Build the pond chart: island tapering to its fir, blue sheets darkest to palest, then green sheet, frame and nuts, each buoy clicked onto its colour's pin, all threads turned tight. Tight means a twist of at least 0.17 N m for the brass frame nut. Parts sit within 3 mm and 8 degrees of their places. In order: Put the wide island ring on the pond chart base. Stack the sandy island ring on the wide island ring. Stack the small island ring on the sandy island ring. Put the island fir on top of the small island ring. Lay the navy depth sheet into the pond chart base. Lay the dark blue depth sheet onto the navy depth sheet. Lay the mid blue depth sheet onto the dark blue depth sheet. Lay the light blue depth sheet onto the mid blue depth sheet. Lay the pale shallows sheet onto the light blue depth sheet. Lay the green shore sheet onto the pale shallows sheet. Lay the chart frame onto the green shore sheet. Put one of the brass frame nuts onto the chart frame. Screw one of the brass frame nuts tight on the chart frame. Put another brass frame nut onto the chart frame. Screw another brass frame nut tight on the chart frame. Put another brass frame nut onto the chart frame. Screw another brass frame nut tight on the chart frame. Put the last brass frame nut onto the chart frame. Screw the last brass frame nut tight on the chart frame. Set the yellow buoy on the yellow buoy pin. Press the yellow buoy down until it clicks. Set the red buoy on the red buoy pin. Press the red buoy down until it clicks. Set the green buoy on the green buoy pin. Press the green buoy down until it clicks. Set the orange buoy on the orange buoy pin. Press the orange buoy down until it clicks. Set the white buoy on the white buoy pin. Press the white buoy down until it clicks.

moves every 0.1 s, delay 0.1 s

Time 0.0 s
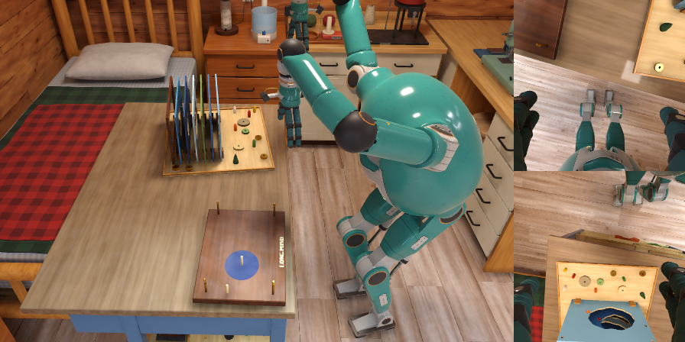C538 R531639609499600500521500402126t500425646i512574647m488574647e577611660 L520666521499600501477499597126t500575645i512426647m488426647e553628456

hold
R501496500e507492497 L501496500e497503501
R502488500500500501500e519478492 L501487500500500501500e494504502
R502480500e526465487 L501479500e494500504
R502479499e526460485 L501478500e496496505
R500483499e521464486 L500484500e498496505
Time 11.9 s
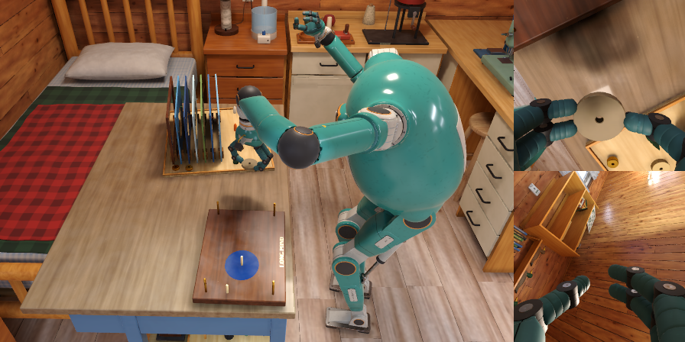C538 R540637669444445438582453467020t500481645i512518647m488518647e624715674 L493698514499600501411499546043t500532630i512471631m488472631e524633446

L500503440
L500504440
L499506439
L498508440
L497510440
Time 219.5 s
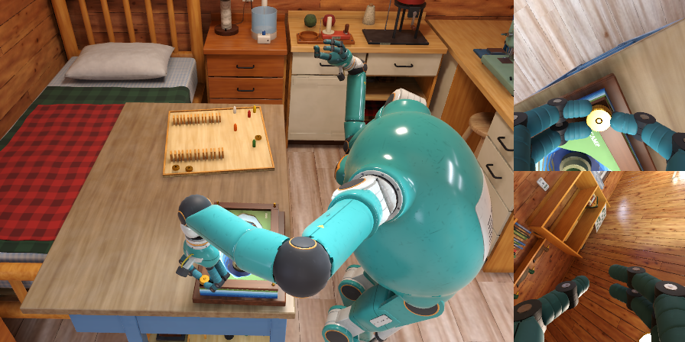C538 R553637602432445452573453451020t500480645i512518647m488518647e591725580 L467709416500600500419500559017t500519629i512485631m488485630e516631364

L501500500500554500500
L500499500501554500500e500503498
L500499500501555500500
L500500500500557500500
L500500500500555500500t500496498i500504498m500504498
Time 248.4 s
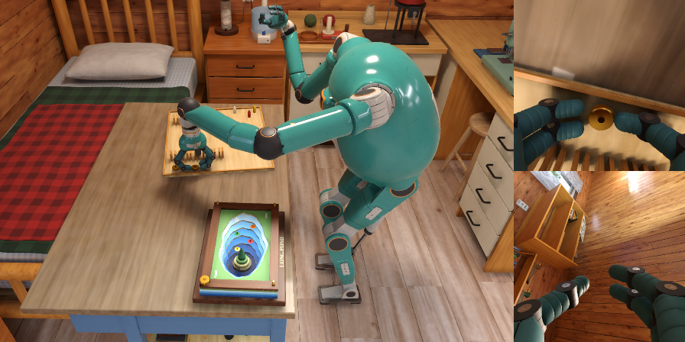C538 R508638688458445428587453485020t500480645i512518647m488518647e552725683 L446722543500600500405500469028t500523629i512478631m488478631e507666500

hold
hold
Lt500494500i500504500m500504500
Lt500493500i500505500m500505500
Li500505500m500505500
Li500505500m500505500
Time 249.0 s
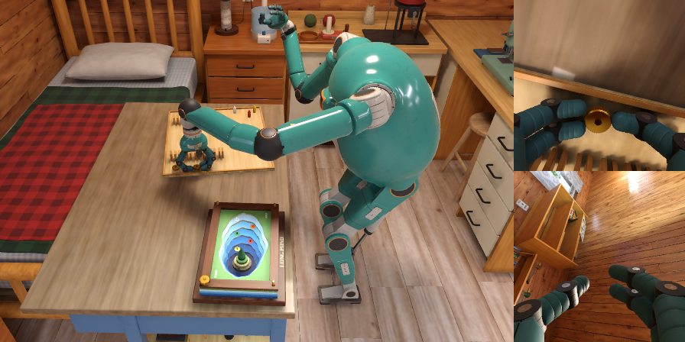C538 R508638688458445428587453485020t500480645i512518647m488518647e552725683 L446723543500600500405500469021t500519630i512481631m488481631e507666499

Lt500502500i500501500m500501500
Lt500500499i500501499m500502499
Lt500497497i500502498m500503498
Lt500496497i500503498
hold
Lt500496499i500504499m500504499
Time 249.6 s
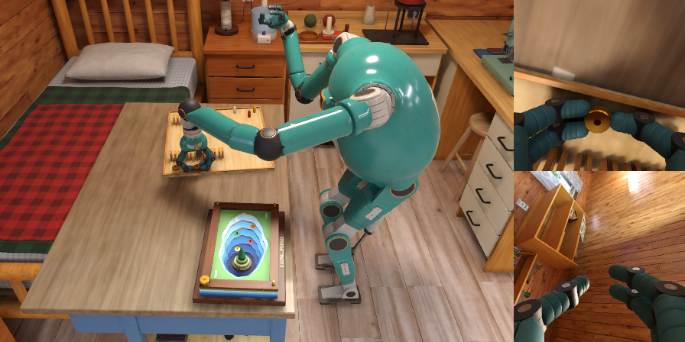C538 R508638688458445428587453485020t500480645i512518647m488518647e552725683 L446723543500600500405500469018t500518629i512483630m488483630e507666500

L500501500t500496499
hold
Lm500504498
Lt500495498
hold
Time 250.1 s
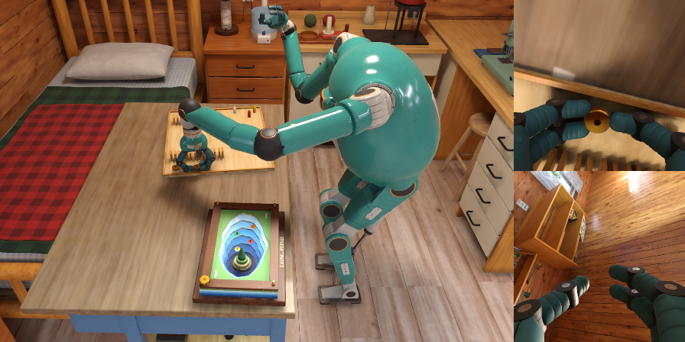C538 R508638688458445428587453485020t500480645i512518647m488518647e552725683 L446723543500600500405500469017t500517629i512484630m488483630e507666500

L500499500
L500495500
L500488499
L502480494500498500500
L506475486500494500500
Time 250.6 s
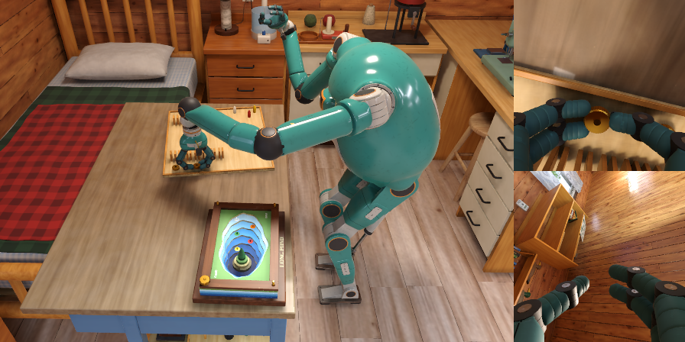C538 R508638688458445428587453485020t500480645i512518647m488518647e552725683 L446720543500600500405500469017t500517629i512484630m488484630e507665499

L512477470500486500500
L519483455500480500500
L522488446500476500500
L523488444500475499500
L524488446500475499500
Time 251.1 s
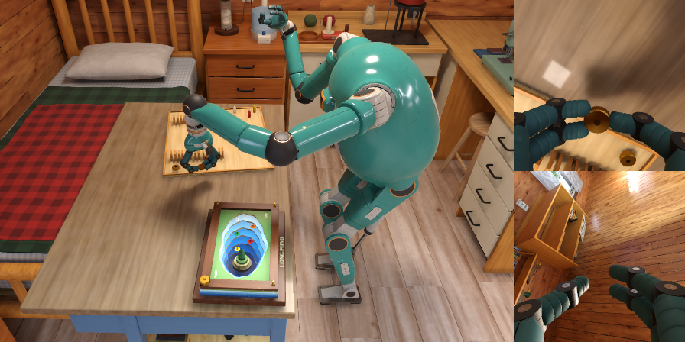C538 R508638688458445428587453485020t500480645i512518647m488518647e552725683 L454710524499600500418499443017t500517629i512484630m488484630e516660483

L525488446500474500500
L525488445500473500500
L525489446500473499500
L526490446500472499500
L527490446500471499500
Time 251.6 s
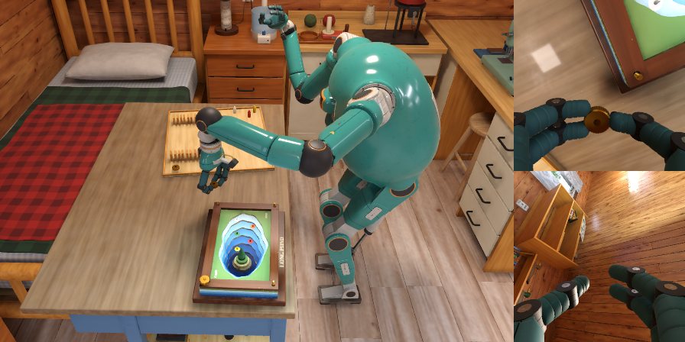C538 R508638688458445428587453485020t500480645i512518647m488518647e552725683 L468704495500600500455500411017t500517629i512484630m488484630e535653464

L527490447500470500500
L527490447499469500500
L528490447499468499500
L529491446500467499500
L528493447500467500500
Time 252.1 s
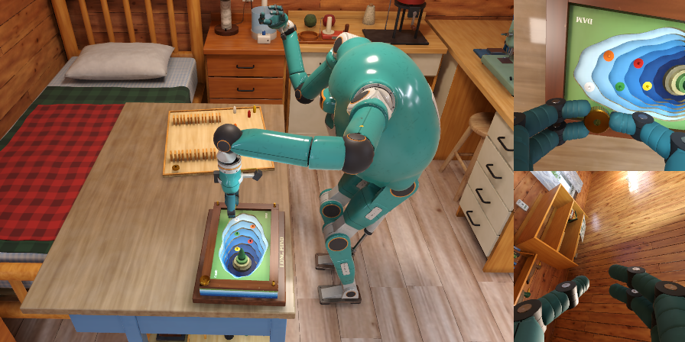C538 R508638688458445428587453485020t500480645i512518647m488518647e552725683 L483698465500600500512500401017t500517629i512484630m488484630e556641456

L527495446499467500500
L527497445499466500500
L526500445499464500500
L523504446500463500500
L521508446500462500500
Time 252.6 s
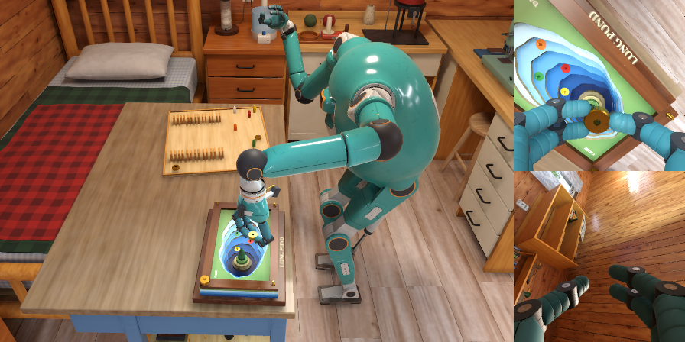C538 R508638688458445428587453485020t500480645i512518647m488518647e552725683 L498696436500600500569500428017t500517629i512484630m488484630e569632455

L518511449499463499500i500505498
L516512453499465499500
L512510465499474500500
L509508476499482500500
L504504488499491500500
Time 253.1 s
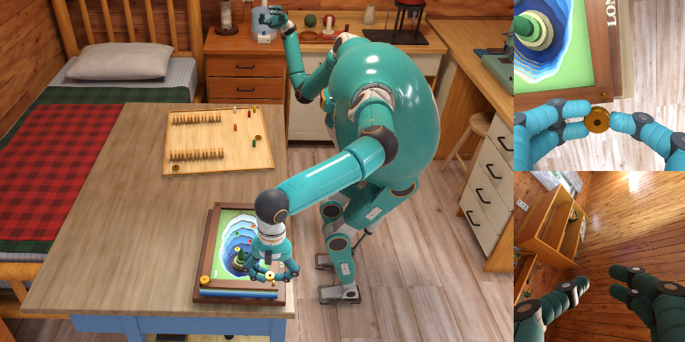C538 R508638688458445428587453485020t500480645i512518647m488518647e552725683 L507701410500600500599500484016t500517629i512484630m488484630e567636454

hold
hold
L500499500500500500500
hold
hold
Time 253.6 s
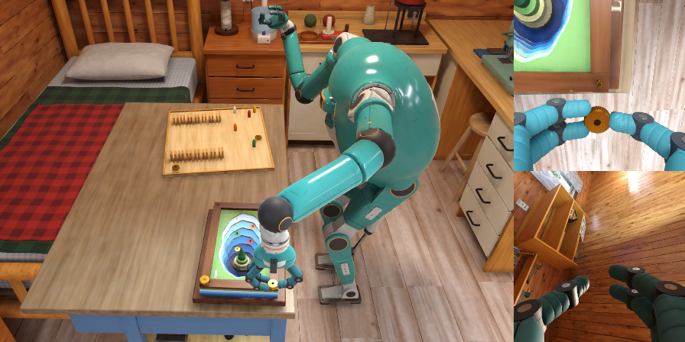C538 R508638688458445428587453485020t500480645i512518647m488518647e552725683 L508702407500600500600500492016t500517629i512484630m488484630e566638454

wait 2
L500501502
L500502504
L500502505
L501502505
L501502505
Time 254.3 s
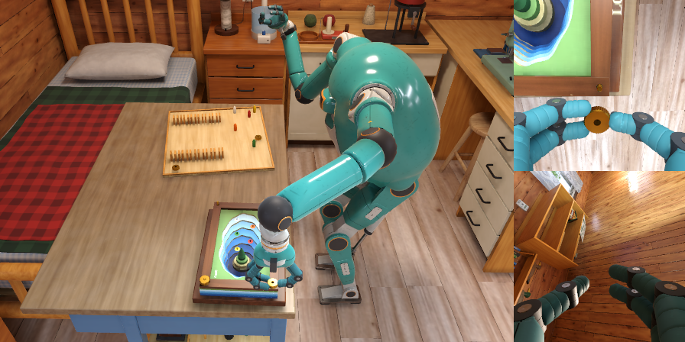C538 R508638688458445428587453485020t500480645i512518647m488518647e552725683 L508703408500600500600500492016t500517629i512484630m488484630e566637454

L501502505
L500502505
L500502505
L500502506
L501502505
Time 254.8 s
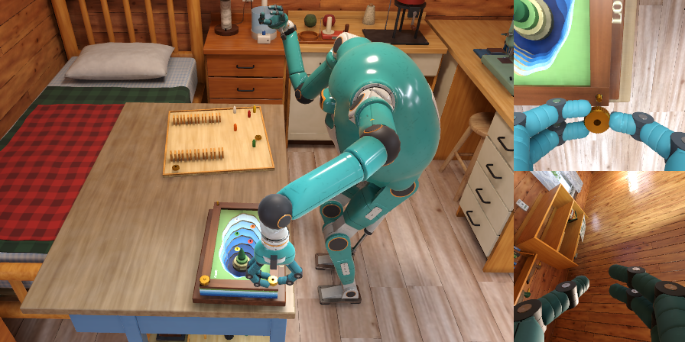C538 R508638688458445428587453485020t500480645i512518647m488518647e552725683 L508704411500600500600500492016t500517629i512484630m488484630e568635454

L501502505
L500502505
L500503504
L500504502
L500505501
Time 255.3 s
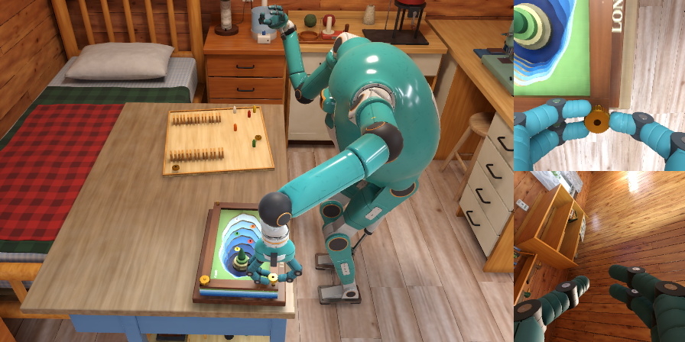C538 R508638688458445428587453485020t500480645i512518647m488518647e552725683 L508705414500600500600500492016t500517629i512484630m488484630e569634455

L500506501
L500506500
L500506500
L500506500
hold
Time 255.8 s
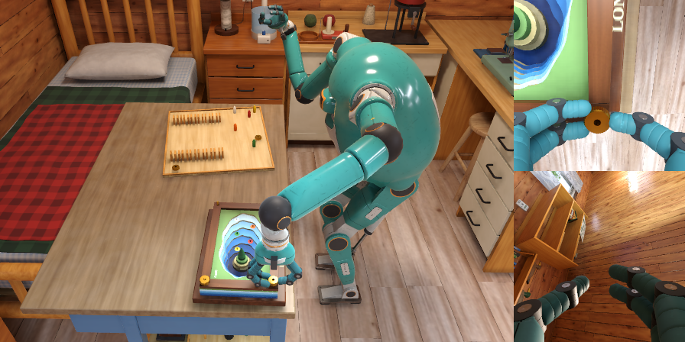C538 R508638688458445428587453485020t500480645i512518647m488518647e552725683 L509708414500600500600500492016t500517629i512484630m488484630e569634455

Lt500496499m500504499
hold
hold
L499501501500522500500
L499501501501543500500
L500501501501551500500
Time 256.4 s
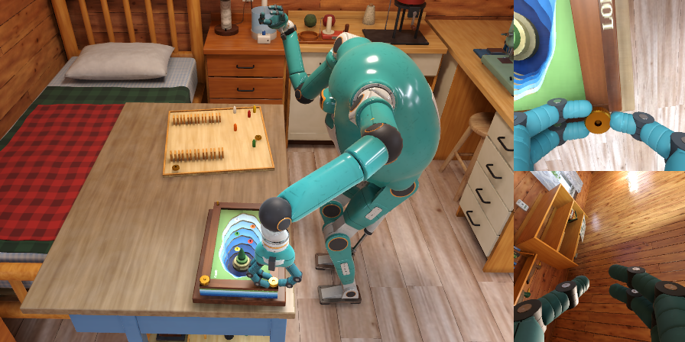C538 R508638688458445428587453485020t500480645i512518647m488518647e552725683 L509709414500600500596500471016t500518630i512485630m488484630e569634454

L500501501501552500500
L500501501500552500500
L499501501500552500500
L499501502501552500500
L500501502501552500500
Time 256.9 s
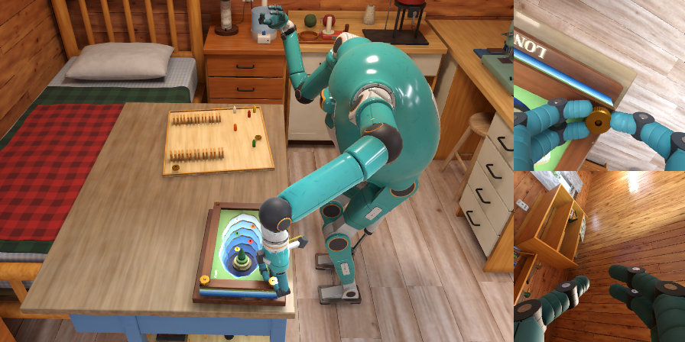C538 R508638688458445428587453485020t500480645i512518647m488518647e552725683 L509709414500600500531500405016t500518630i512485630m488484630e569634454

L500501502501553500500
L500501502501553500500
L500501502500553500500
L500501502500552500500t500495497i500502499
L501501502501552500500
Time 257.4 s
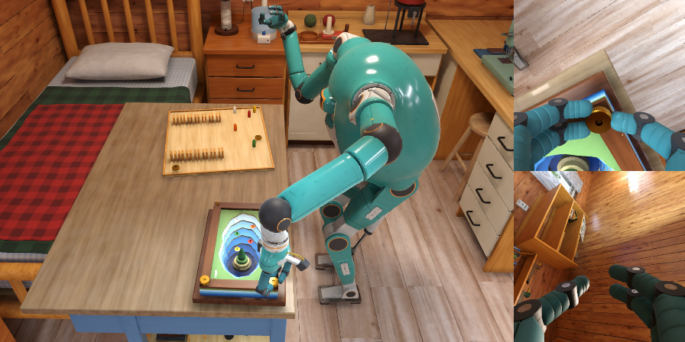C538 R508638688458445428587453485020t500480645i512518647m488518647e552725683 L508709414500600499439499421016t500518630i512486630m488485630e569634455

L501501502501552500500
L501501502500552500500
L501501502500553500500
L501501502501552500500
L501501501501552500500
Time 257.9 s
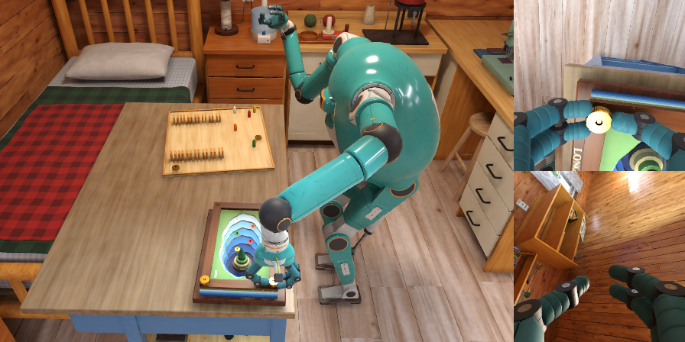C538 R508638688458445428587453485020t500480645i512518647m488518647e552725683 L508709414500600500400500506017t500519629i512485630m488485630e569634455

L501501501500552500500
L501500501500552500500
L501500501500552500500
L501501501500553500500
L502500501500552500500
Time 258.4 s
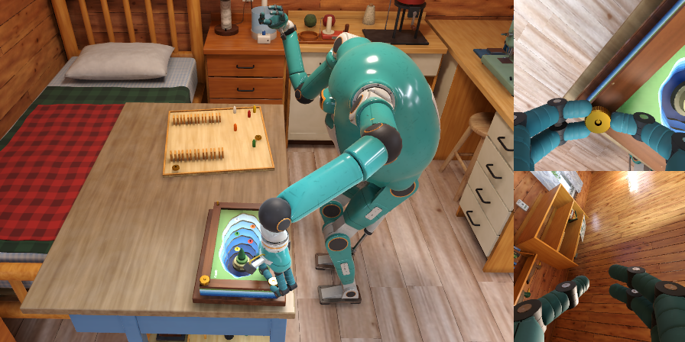C538 R508638688458445428587453485020t500480645i512518647m488518647e552725683 L508709414500600500448500586016t500518629i512485630m488484630e569634455

L501500500500552500500
L501501500501552500500
L501501500501552500500t500496499i500502499m500502499
L501500500500551500500t500499500i500501500m500501500
L501500500500545500500t500501500i500499500m500499500
